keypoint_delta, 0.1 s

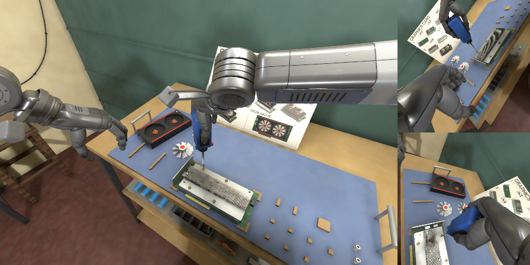R 1 326 358, -3 100 -1, -29 0 96, 36, tips 16 21 124, 21 71 126, 3 72 125, -12 66 121, -28 67 109. L -235 334 303, 0 100 0, -85 0 -53, 58, tips 15 -10 124, 21 -83 126, 4 -83 125, -12 -84 122, -27 -85 109. Base. Camera 516, -1 68 74, 100 2 0

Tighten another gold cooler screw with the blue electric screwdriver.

R500497500495500513504501485t501536487i499479494m500489496r501497499l500500500 L500500500496500498504500502t500500500i500499500m500500500r500500500l500500500 B500500500
